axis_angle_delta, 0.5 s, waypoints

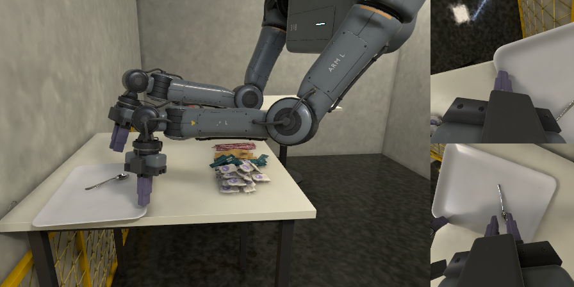R 604 -169 116, 34 16 -93, 43 -90 0, 21. L 530 30 31, 12 17 -98, 84 -54 1, 0. Base. Camera 506 740 407, -22 -93 -31, -97 23 0

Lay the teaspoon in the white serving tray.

right position: -1.8 -0.8 1.7; rotation: -0.15 0.94 0.31 0.3
left position: -0.1 0.0 -0.2; rotation: 0.99 0.16 0.05 0.1
base: 0.0 0.0 0.0
